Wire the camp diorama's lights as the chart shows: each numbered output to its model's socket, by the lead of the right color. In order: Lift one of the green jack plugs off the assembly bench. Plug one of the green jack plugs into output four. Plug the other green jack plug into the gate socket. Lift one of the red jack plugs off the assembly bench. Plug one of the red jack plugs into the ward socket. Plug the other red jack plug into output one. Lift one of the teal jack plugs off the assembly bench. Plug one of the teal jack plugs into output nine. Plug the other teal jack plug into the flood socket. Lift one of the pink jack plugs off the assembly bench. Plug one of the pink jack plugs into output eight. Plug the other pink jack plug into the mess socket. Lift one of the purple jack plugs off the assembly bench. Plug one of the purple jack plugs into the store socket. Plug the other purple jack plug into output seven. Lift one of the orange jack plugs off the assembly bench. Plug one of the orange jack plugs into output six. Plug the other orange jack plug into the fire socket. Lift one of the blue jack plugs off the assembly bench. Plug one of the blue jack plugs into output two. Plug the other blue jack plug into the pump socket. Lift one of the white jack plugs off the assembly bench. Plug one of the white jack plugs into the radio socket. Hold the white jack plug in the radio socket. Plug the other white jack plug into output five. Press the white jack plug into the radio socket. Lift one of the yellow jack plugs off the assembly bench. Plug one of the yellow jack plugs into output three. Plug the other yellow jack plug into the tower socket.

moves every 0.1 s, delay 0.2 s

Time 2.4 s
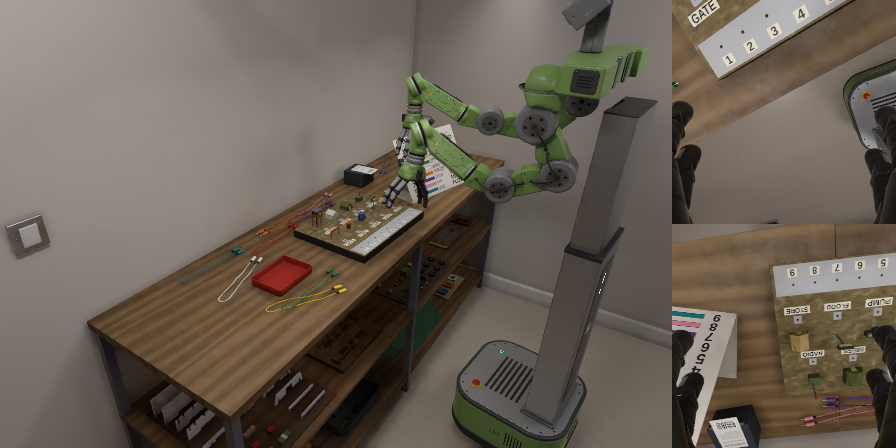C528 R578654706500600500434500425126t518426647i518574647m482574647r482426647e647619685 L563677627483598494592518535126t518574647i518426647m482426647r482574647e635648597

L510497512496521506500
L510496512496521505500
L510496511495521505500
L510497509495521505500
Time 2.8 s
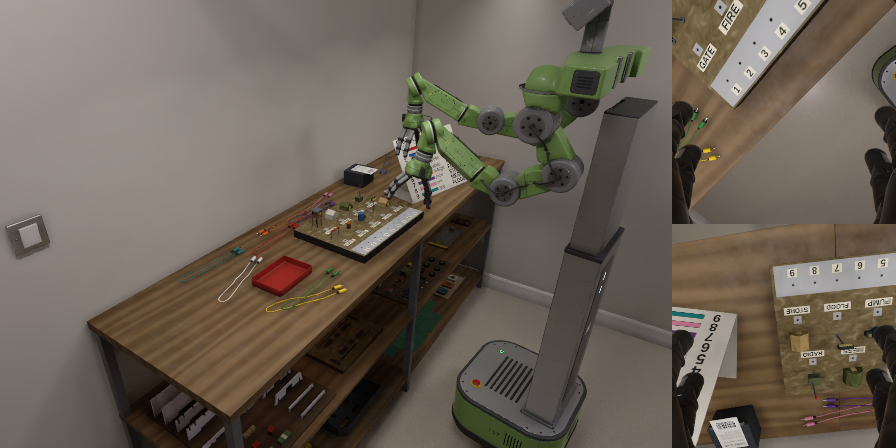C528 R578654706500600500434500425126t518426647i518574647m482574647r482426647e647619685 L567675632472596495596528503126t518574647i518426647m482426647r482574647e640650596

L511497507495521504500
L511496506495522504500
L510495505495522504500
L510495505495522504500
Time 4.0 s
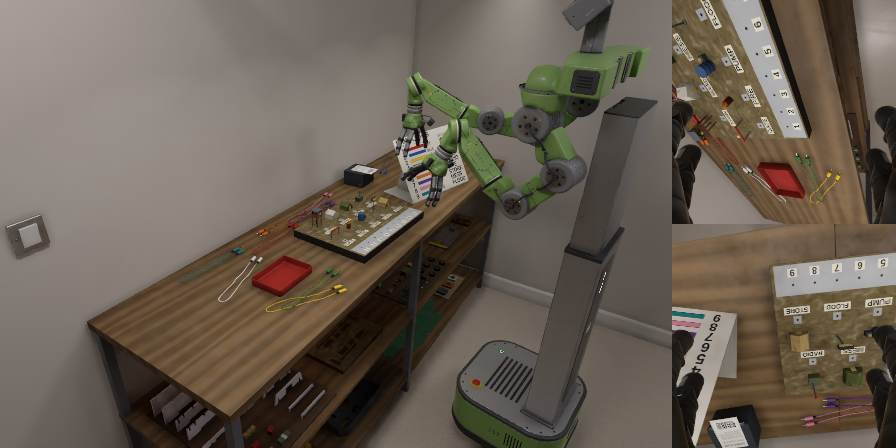C528 R578654706500600500434500425126t518426647i518574647m482574647r482426647e647619685 L577671641456589509547532418126t518574647i518426647m482426647r482574647e649660590

L505496507495522504500
L504497509495522505500
L503497510495521505500
L501497511495521505500
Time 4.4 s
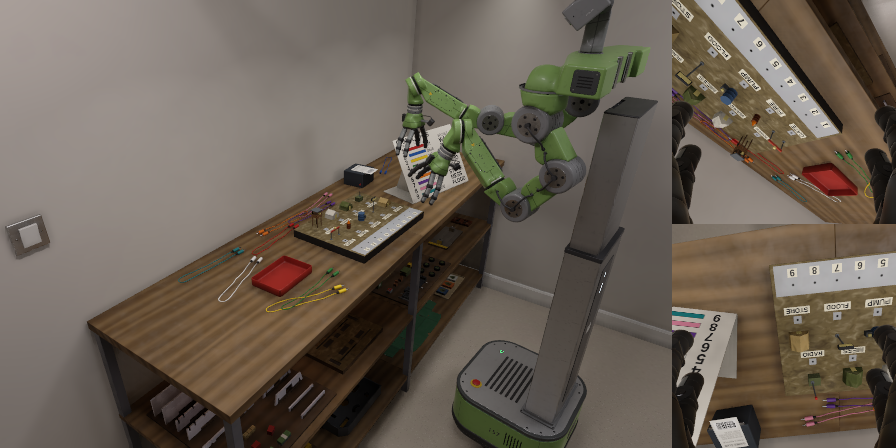C528 R578654706500600500434500425126t518426647i518574647m482574647r482426647e647619685 L579669644455588517516527405126t518574647i518426647m482426647r482574647e650661589

L500497512496521505500
L498496514497521506500
L497496516497522507500
L495496518497521507500
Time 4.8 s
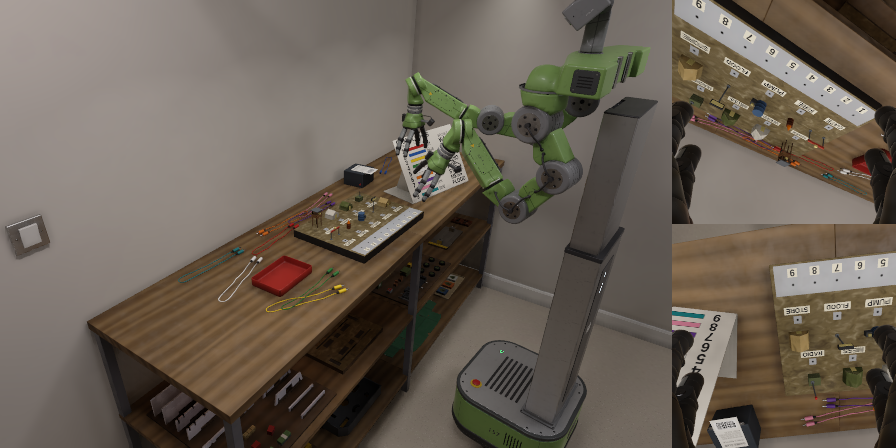C528 R578654706500600500434500425126t518426647i518574647m482574647r482426647e647619685 L579668649455586525484520403126t518574647i518426647m482426647r482574647e649663590

L493496520497521508500
L491495522497521509500
L489494524498520510500
L486493527498520511500
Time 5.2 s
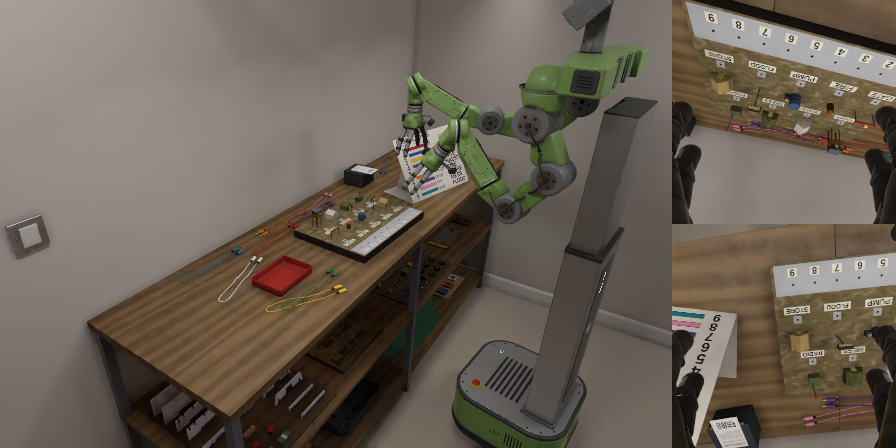C528 R578654706500600500434500425126t518426647i518574647m482574647r482426647e647619685 L575667658456582535452511413126t518574647i518426647m482426647r482574647e646665593

L485492527499518511500
L491494518500511507500
L498497506
hold
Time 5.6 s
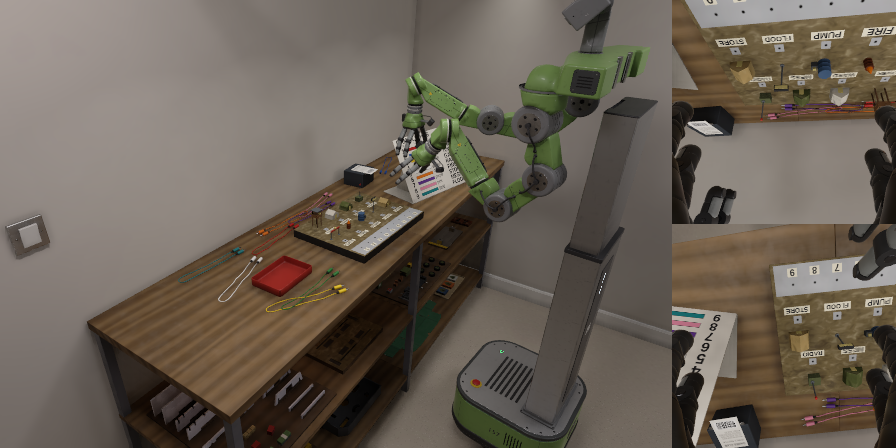C528 R578654706500600500434500425126t518426647i518574647m482574647r482426647e647619685 L569664669455577545429500429126t518574647i518426647m482426647r482574647e640666599

hold
L502499499500500500500
L501499500
R502500501501500500500
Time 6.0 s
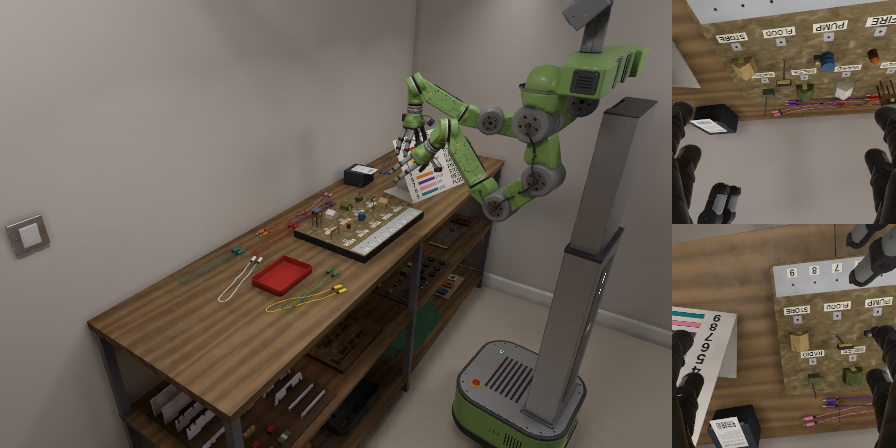C528 R579654706500600500434500425126t518426647i518574647m482574647r482426647e647619685 L569664669455576546428500430126t518574647i518426647m482426647r482574647e639666600

R503502504502499500500
R505505507505498499500
R507507511508497498500
R509509515511496498500
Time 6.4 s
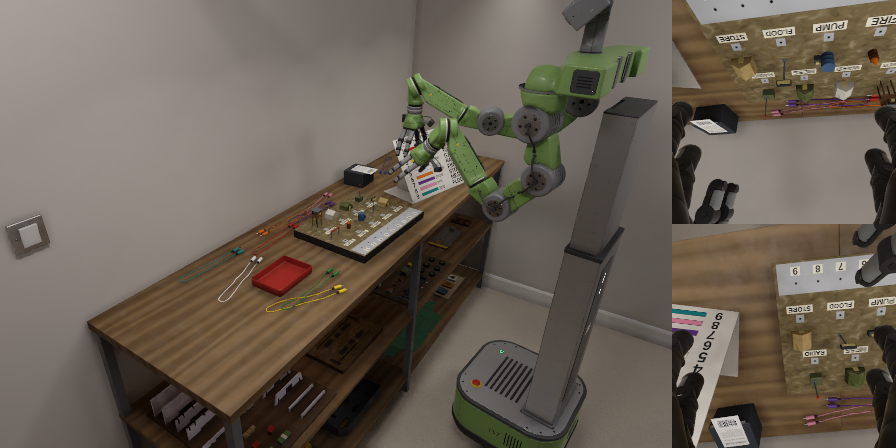C528 R579655708500600502435502424126t518426647i518574647m482574647r482426647e648619685 L569664670455577546428500430126t518574647i518426647m482426647r482574647e639666600

R510511519513495497500
R512511523516495496500
R514510527519493495500
R515508529521492494500
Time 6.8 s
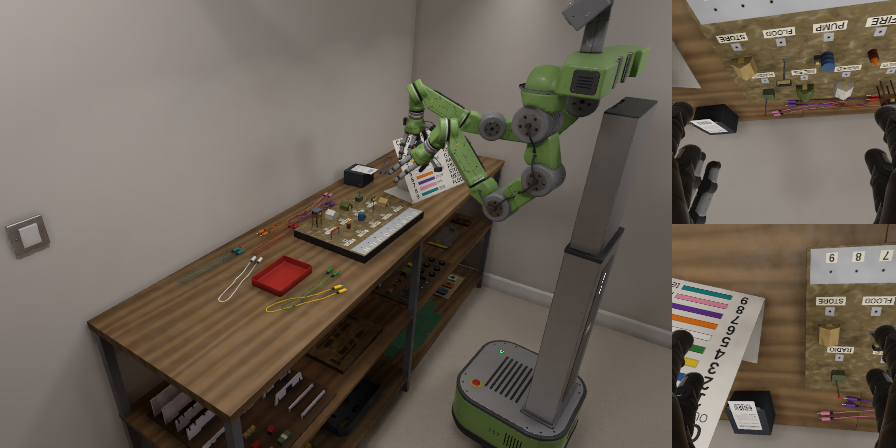C528 R582659714503599516440515422126t518426647i518574647m482574647r482426647e649624683 L569664669455577546428500430126t518574647i518426647m482426647r482574647e639666600

R517505531524491493500
R518500531526490491500e513522490
R518494531528488490500e516522489
R518488529531487488500e518524488
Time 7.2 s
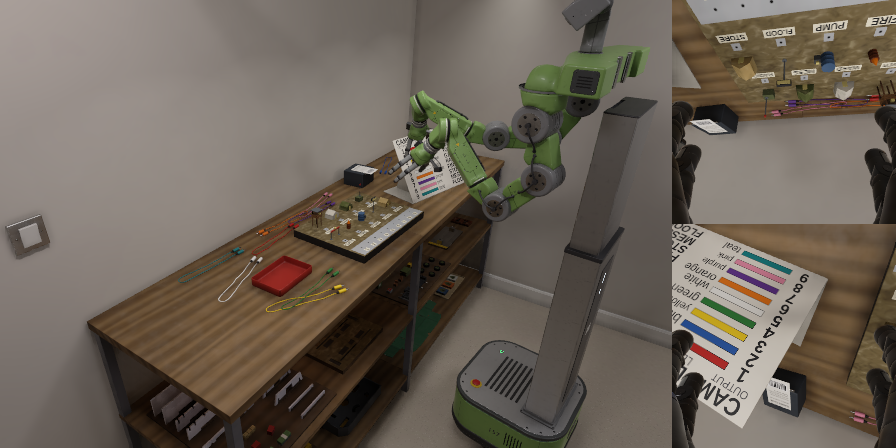C528 R588663729508586550453548425126t518426647i518574647m482574647r482426647e653633680 L569664670455577546428500430126t518574647i518426647m482426647r482574647e639666600

R518480526533486486500e521525487
R516472521534486484500e523525487
R513465513536485483500e526525487
R511459503538484481500e530525487
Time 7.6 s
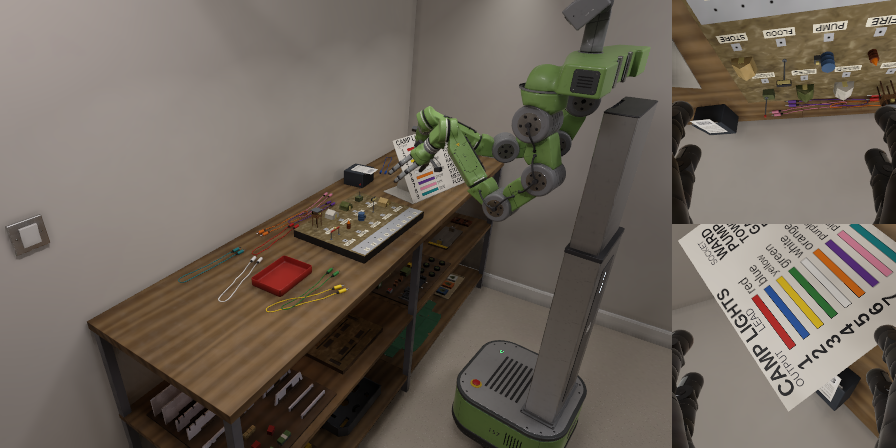C528 R595655743508554584479583448126t518426647i518574647m482574647r482426647e661643675 L569664670455577546428500430126t518574647i518426647m482426647r482574647e639666600

R508453492539484479500e533523487
R504451480541484476500e535522488
R500451467542484475500e539519489 Le500501500
R495454455542485473500e539517490
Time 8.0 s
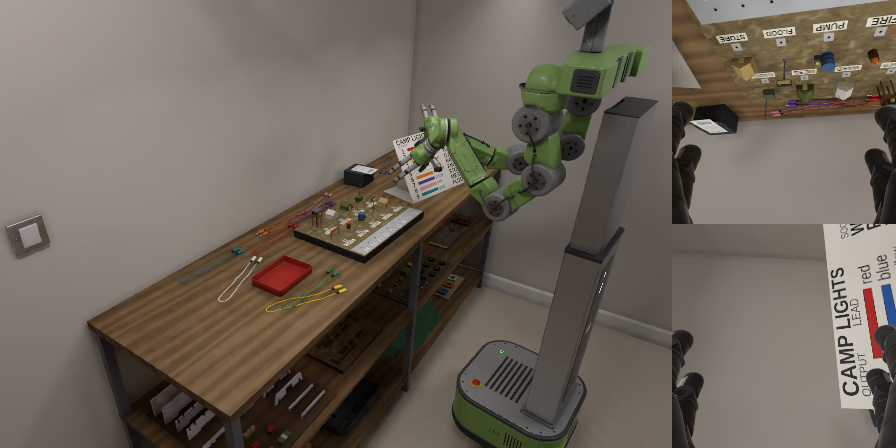C528 R599636743494502600513599498126t518426647i518574647m482574647r482426647e674653670 L569664670455577546428500430126t518574647i518426647m482426647r482574647e639666600

R491458445543486472500e539513492 Le499501501
R487465440543487470500 L501500500
R483473439542489469500
R481480443540491470500
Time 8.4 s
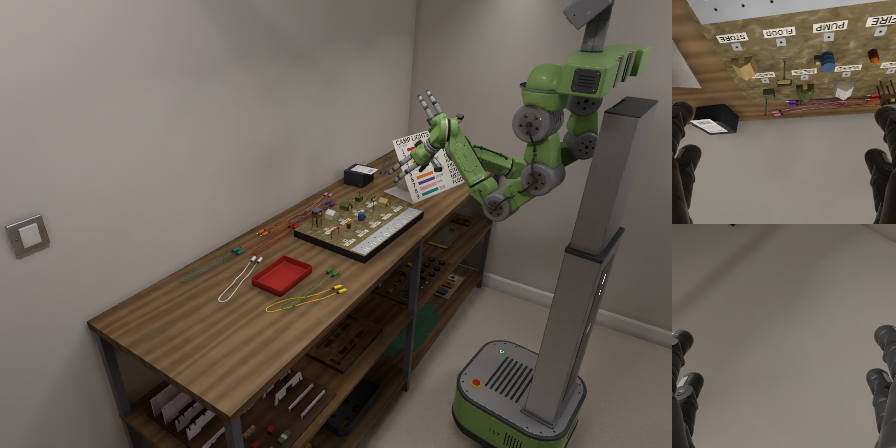C528 R595615723463454581542569559126t518426647i518574647m482574647r482426647e691660665 L569664670455577546428500430126t518574647i518426647m482426647r482574647e639666600

R478488449539494470500
R476494457538496471500e510503501
R476499464538498472500e504504502
R477504471538499473500e501502502
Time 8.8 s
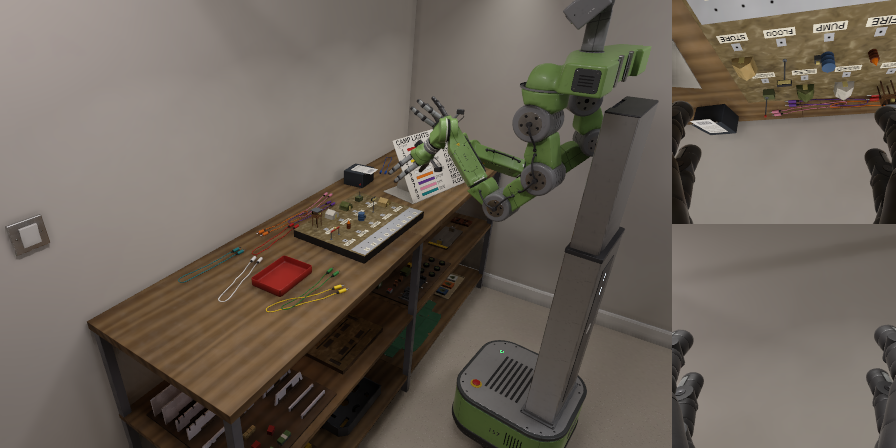C528 R585608698432442544552504585126t518426647i518574647m482574647r482426647e702661664 L569664670455577546428500430126t518574647i518426647m482426647r482574647e639666600

R479508477537500474500e498500503
R482513483537501474500e496501503
R486517488537501475500e494502504 Le502497498
R490521492537500476500e494501504
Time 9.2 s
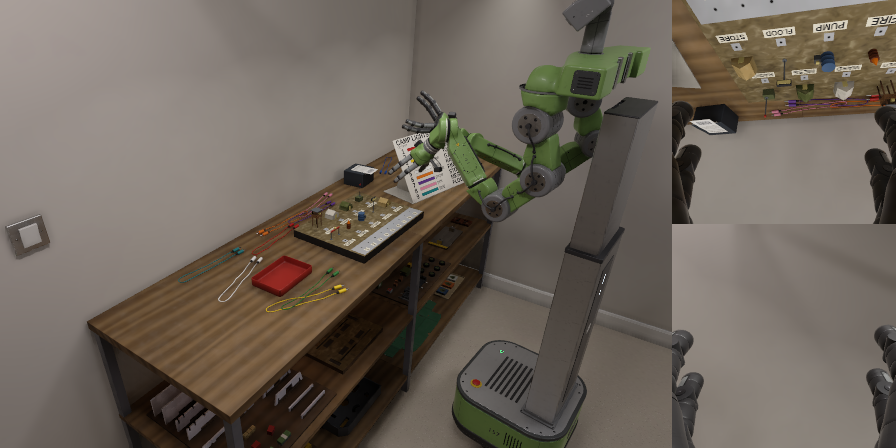C528 R574611686411457516541441569126t518426647i518574647m482574647r482426647e703661665 L569664670455577546428500430126t518574647i518426647m482426647r482574647e638667600

R494524497536500476500e495499504
R499528502535500476500e495499504
R504528507534499476500e494500505 Le499500501
R508530512533499476500e494500505
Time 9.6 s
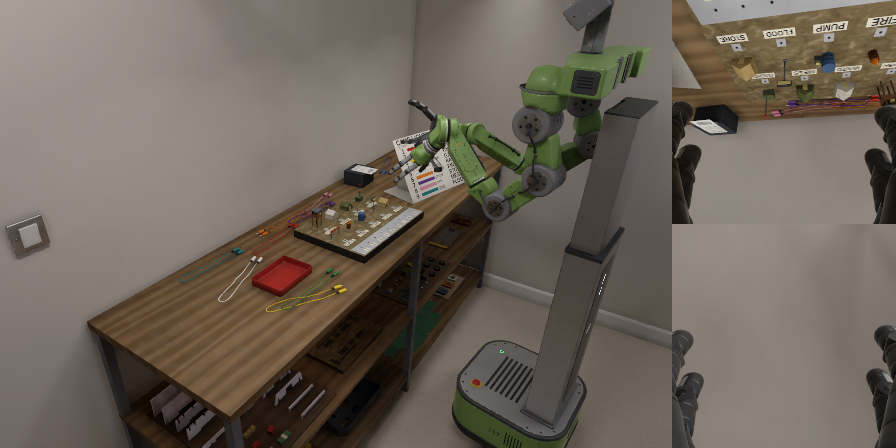C528 R570622683401487501513404525126t518426647i518574647m482574647r482426647e701661666 L569664670455577546428500430126t518574647i518426647m482426647r482574647e639666600

R512530515531499477500
R516528519530498477500
R519527521528498478500
R522525523526498478500
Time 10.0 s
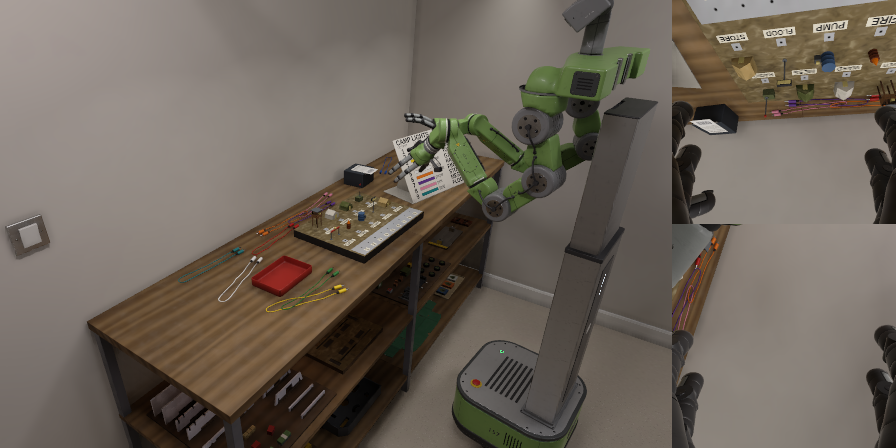C528 R573636689402520501480405477126t518426647i518574647m482574647r482426647e699661668 L569664670455577546428500430126t518574647i518426647m482426647r482574647e639667600

R525522524524498478500
R527519524522497479500
R527517524520497480500
R528514524519498481500
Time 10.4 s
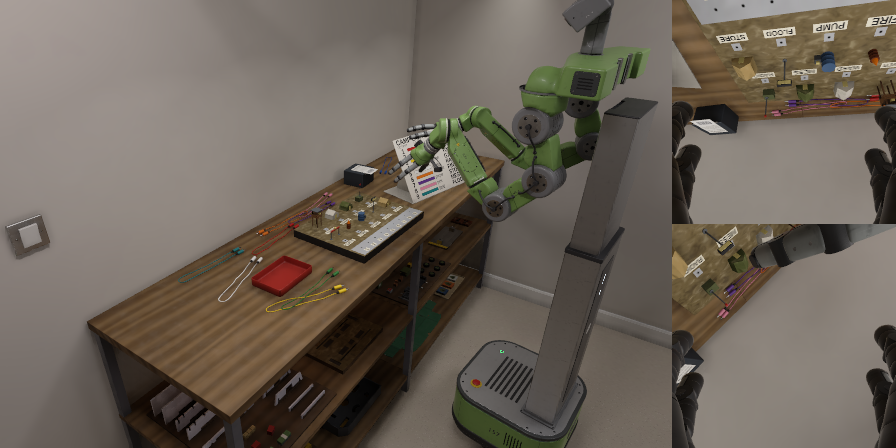C528 R583647699413547511455431443126t518426647i518574647m482574647r482426647e699659669 L569664670455577546428500430126t518574647i518426647m482426647r482574647e639667600

R528512522517498482500
R527509521515498483500
R526507519513499484500
R524505517511499486500
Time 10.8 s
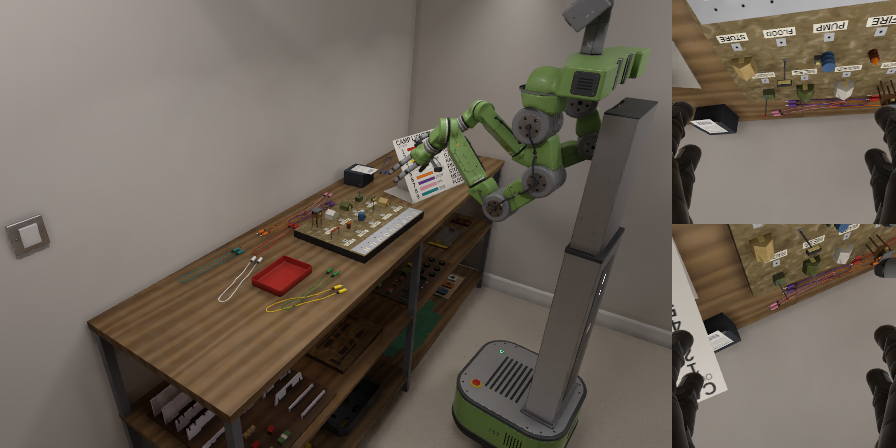C528 R594653709425563522445460427126t518426647i518574647m482574647r482426647e699656670 L569664670455577546428500430126t518574647i518426647m482426647r482574647e639667600

R522504515509499487500
R519503513508499489500
R516502510507499491500
R513500508505499493500
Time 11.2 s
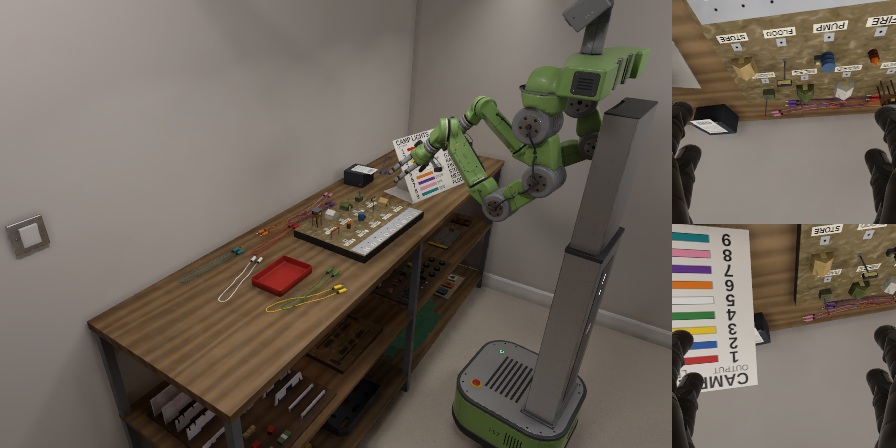C528 R604656717439573532441485421126t518426647i518574647m482574647r482426647e700655671 L569664670455577546428500430126t518574647i518426647m482426647r482574647e639667600

R510499505503500495500
R507500503502500496500
hold
hold
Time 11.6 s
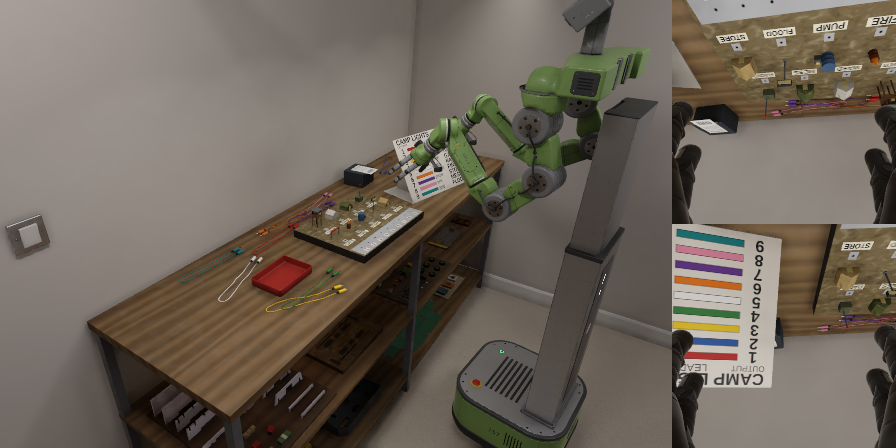C528 R611657722447576537441499419126t518426647i518574647m482574647r482426647e700654671 L569664670455577546428500430126t518574647i518426647m482426647r482574647e639667600

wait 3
R502498499
hold
hold
Lt500499500i500501500m500501500r500499500
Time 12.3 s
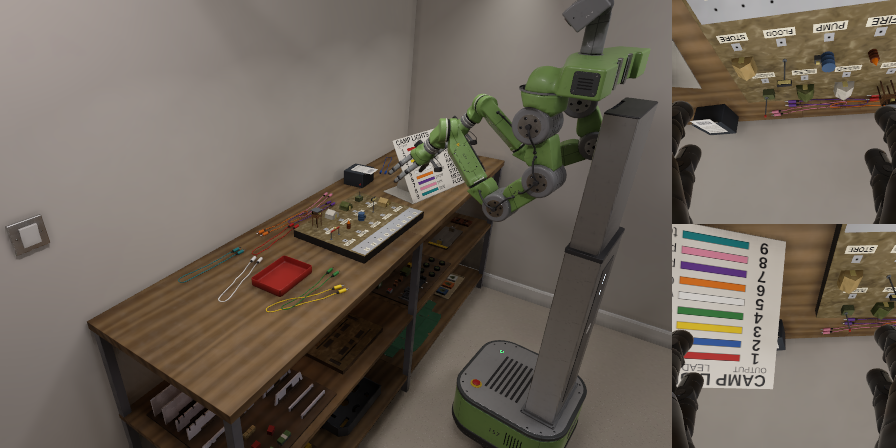C528 R611657722448577538441500419126t518426647i518574647m482574647r482426647e700654671 L569664670455577546428500430126t518574647i518426647m482426647r482574647e639667600

Rt500506500i500494500m500494500r500506500 Lt500494500i500506500m500506500r500494500
Rt500512500i500488500m500488500r500512500 Lt500488500i500512500m500512500r500488500
Rt500511500i500489500m500489500r500511500 Lt500489500i500512500m500512500r500488500
Rt500509500i500489500m500489500r500511500 Lt500491500i500511500m500511500r500489500
Rt500506500i500489500m500489500r500511500 Lt500494500i500511500m500511500r500489500
Rt500505500i500489500m500489500r500511500 Lt500495500i500511500m500511500r500489500
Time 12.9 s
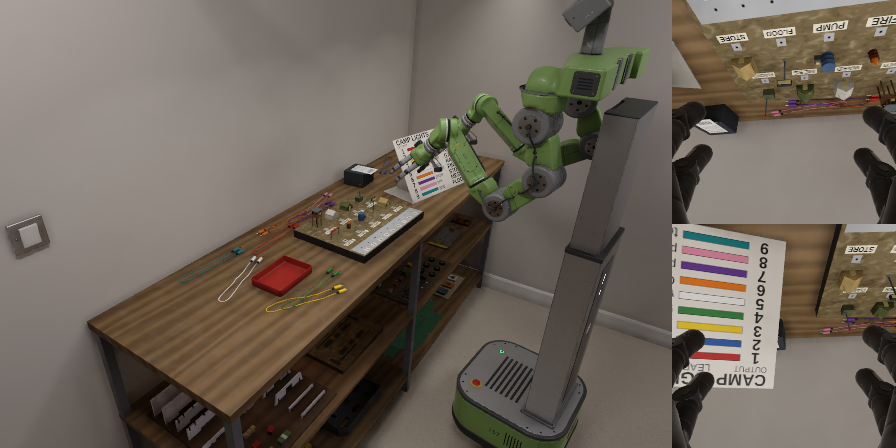C528 R611657722448577538441500419111t518437647i518563647m482563647r482437647e700654671 L569664670455577546428500430110t518563647i518437647m482437647r482563647e639667600

Rt500505500i500489500m500489500r500511500 Lt500495500i500511500m500511500r500489500
Rt500507500i500489500m500489500r500511500 Lt500493500i500511500m500511500r500489500
Rt500508500i500489500m500489500r500511500 Lt500492500i500511500m500511500r500489500
Rt500508500i500490500m500490500r500510500 Lt500491500i500505500m500505500r500495500
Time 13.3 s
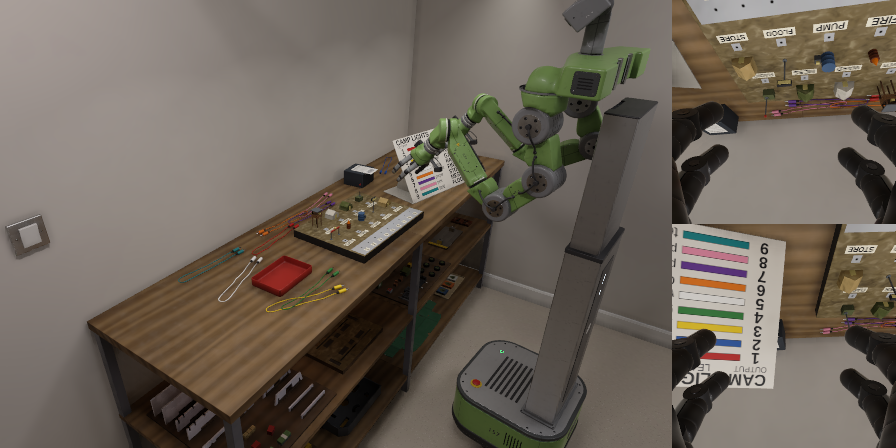C528 R611657722448577538441500419091t518444647i518551647m482551647r482449647e700654671 L569664670455577546428500430090t518556647i518449647m482450647r482550647e639667600

Rt500508500i500495500m500496500r500504500 Lt500491500i500505500m500505500r500495500
Rt500509500i500496500m500497500r500503500 Lt500491500i500504500m500504500r500496500
Rt500509500 Lt500502500i500501500m500501500r500499500
Rt500504499i500488498m500487498r500513498 Lt500495499i500514498m500514498r500486498
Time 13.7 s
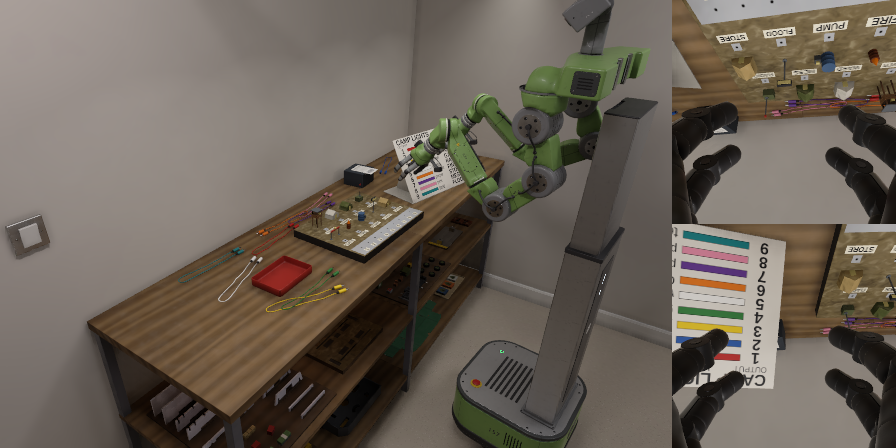C528 R611657722448577538441500419070t518453647i518540647m482540647r482460647e700654671 L569664670455577546428500430071t518546647i518458647m482458647r482542647e639667600

Rt500501500i500499500m500499500r500501500 Lt500497500i500501500m500501500r500499500
Rt500501500m500501500r500499500
Lt500498500
Ri500503500
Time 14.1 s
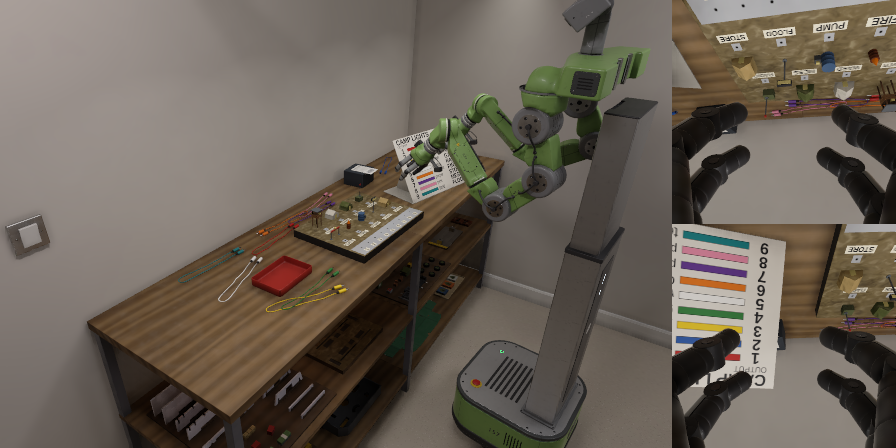C528 R611657722448577538441500419056t518461646i518533646m482533646r482467646e700654671 L569664670455577546428500430057t518540647i518467646m482467646r482533646e639667600

hold
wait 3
L502499499
hold
hold
